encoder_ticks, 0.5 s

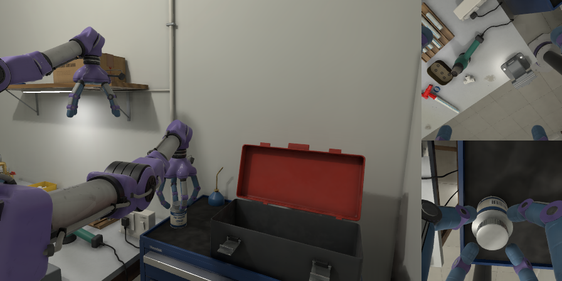R joints 74 -13 30 45 -132 -164, 782 -90 1050, 0 0 -100, -72 -70 0, 65, tips 0 -41 179, 42 0 179, 0 43 179, -42 0 179. L joints 114 0 4 106 164 -164, 735 258 1389, 0 0 -100, 0 -100 0, 195, tips 0 110 179, 110 0 179, 0 -110 179, -110 0 179. Camera -38 -531 1433, 92 35 -15, 36 -93 1
2890,1898,2392,2560,544,183,65,0,-41,179,42,0,179,0,43,179,-42,0,179,3343,2048,2098,3255,3910,183,195,0,110,179,110,0,179,0,-110,179,-110,0,179

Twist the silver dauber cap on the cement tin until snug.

2891,1898,2391,2560,544,183,45,0,-29,179,31,0,179,0,34,179,-30,0,179,3342,2048,2098,3254,3910,182,195,0,110,179,110,0,179,0,-110,179,-110,0,179
